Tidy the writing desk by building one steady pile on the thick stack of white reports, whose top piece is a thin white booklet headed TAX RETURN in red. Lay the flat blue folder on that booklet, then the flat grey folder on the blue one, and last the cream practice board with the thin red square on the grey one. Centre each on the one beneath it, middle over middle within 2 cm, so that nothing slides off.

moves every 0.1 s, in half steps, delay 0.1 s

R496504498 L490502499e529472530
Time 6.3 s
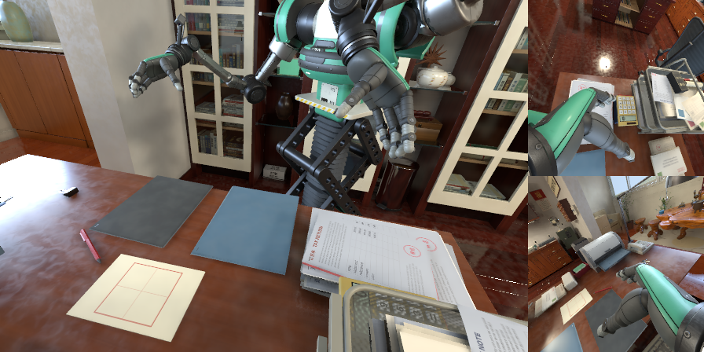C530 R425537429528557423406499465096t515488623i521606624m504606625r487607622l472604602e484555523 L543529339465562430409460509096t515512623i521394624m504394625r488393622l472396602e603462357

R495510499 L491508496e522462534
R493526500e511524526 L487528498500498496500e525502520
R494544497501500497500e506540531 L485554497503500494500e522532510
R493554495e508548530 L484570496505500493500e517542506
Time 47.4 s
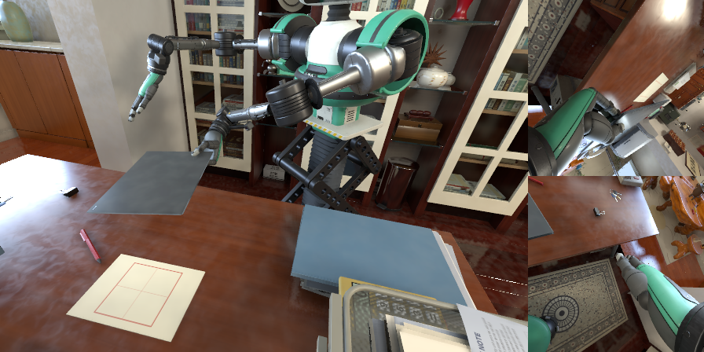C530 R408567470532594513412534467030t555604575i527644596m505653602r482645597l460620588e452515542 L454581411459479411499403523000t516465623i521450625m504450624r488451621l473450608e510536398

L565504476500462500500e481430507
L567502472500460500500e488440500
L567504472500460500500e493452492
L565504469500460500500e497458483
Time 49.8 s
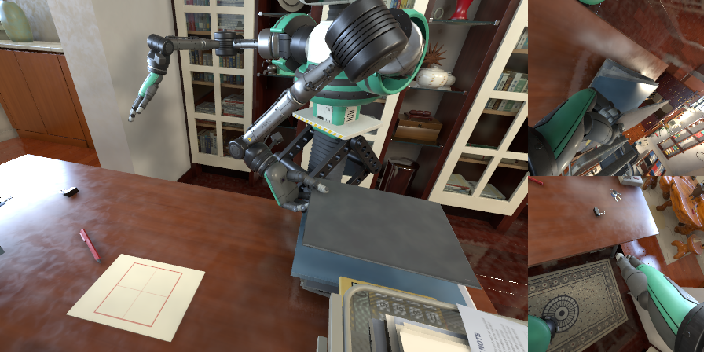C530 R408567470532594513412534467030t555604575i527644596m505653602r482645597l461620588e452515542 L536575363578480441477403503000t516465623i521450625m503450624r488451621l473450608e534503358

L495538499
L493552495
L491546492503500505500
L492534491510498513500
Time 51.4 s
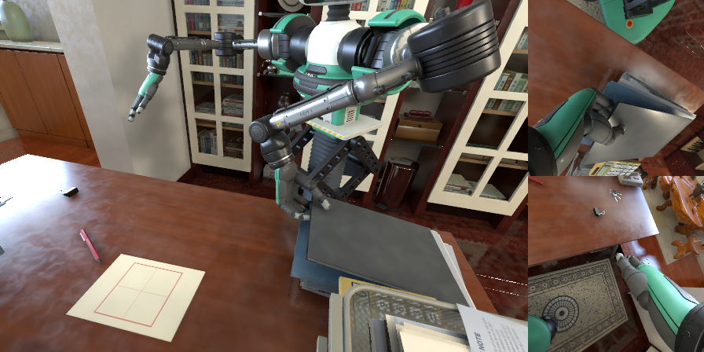C530 R408567470532594513412534467030t555604575i527644596m505653602r482645597l461621588e452515542 L537584361577532445524405478004t517468624i522448625m504450624r488451620l473448608e562504345

L503506494509500520500t499511500i500487500m500483500r499480502l499486501e593510492
L501510495513500522500t499504500i499492500m501486500r500488501l499491501
Rl500499500 L498512497516500523500t499505501i499491501m500488501r500489500l500488500
L489512504514500520500t499502500
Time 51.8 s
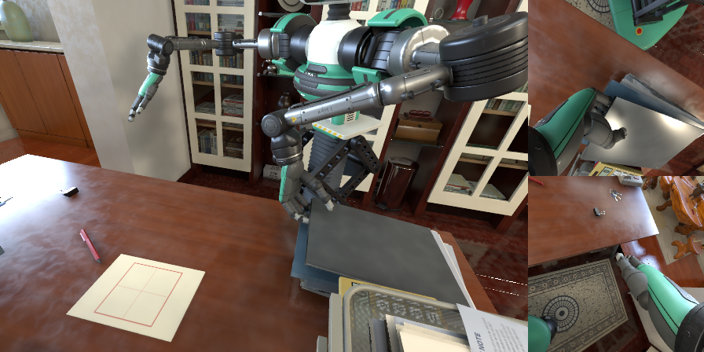C530 R408567470532594513412534467030t555604575i527644596m505653602r482645597l461621588e452515542 L538586360572546448538411473023t516476624i522438625m504437624r487436622l472436609e573506344

Rl500499500 L474510515508500509500t499503500i500494500m499492501r500495500l501492499
Rl499504495 L462510522504500502500i500496500m500490502r500497500l500495500
L457510525t499500500m500488502l499498500
L454506529t500499500m500486503r500499500
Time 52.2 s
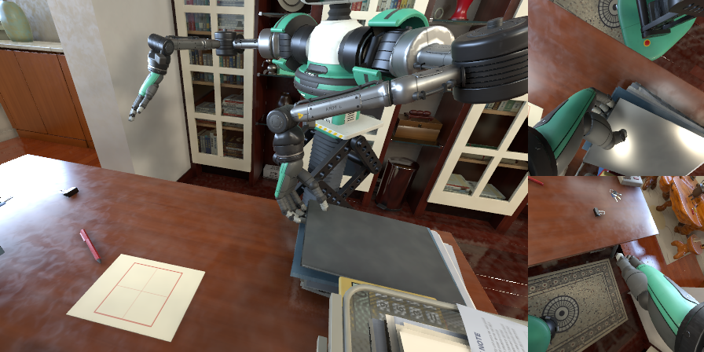C530 R409567470532594512412534467030t555604575i527644596m505653602r482645597l461618591e452515542 L533587363567557451546418467028t515478624i522432625m504438623r488431621l473428609e575507344

L454500529500500496500m499488502
L452486528498498497500t500501500i500497500r500497500l500498500
L443470526495496499500i499497500m500501500
L431464517488494507500t500505500i499493500m500501499r500494500l500494500
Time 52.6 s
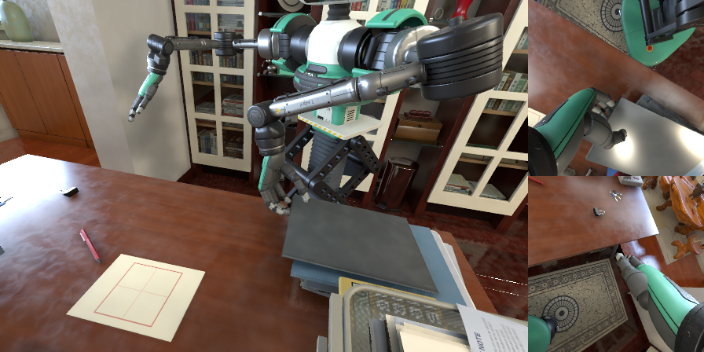C530 R408567470532594513412534467030t555604575i527644596m505653602r482645597l461620588e452515542 L524585370568555451545417468036t515477624i521429625m504423626r488429621l472427609e563507345

L414478499482486524500t500510500i499488499m501495499r500490500l500490500
L401492481476478539500t500505500i500494500m500498500r500496500l500496500
L394498474477472548500t500508500i500494500m500494500r500493500l500494500e495478503
L393498472480468553500t500510500i500493500m500490500r500490500l501493500
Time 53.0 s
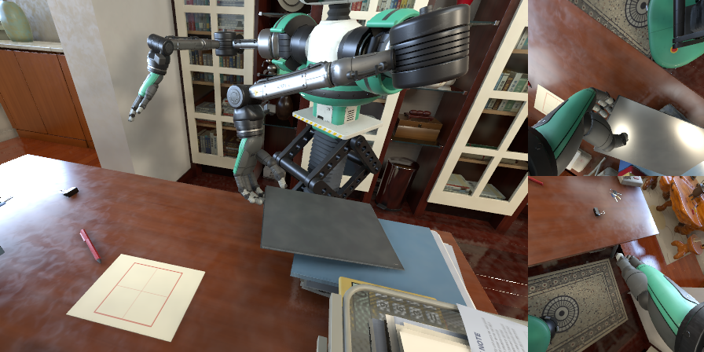C530 R408567470532594513412534467030t555604575i527644596m505653602r482645597l461620588e452515542 L506580371563560451561422484051t515485624i520418625m504419625r488421621l472418609e553505348

L397498470483464554500t500515500i500488500m500485499r500485500l500486498
L400496468487460554500t500517500i500484500m500480499r500483500l500485496
L405496467492458553500t501515499i500484499m500483499r500484500l499487494
L410496464493456552500t500513499i500489499m500489500r500491500e510492497
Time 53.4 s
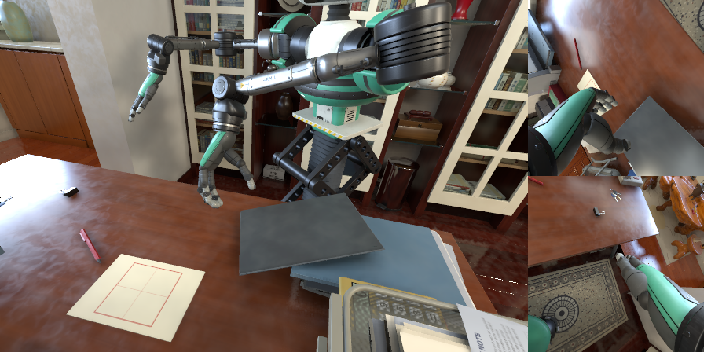C530 R408567470532594513412534467030t555604575i527644596m505653602r482645597l461621588e452515542 L484579365549576457587452513079t515499625i521406626m504404625r487406622l472405607e548505349

L415498461497454550500r500494500l499494497e508492498
L420502458500452548500r500496500l499495497
L427504454501450546500
L435508452502448543500
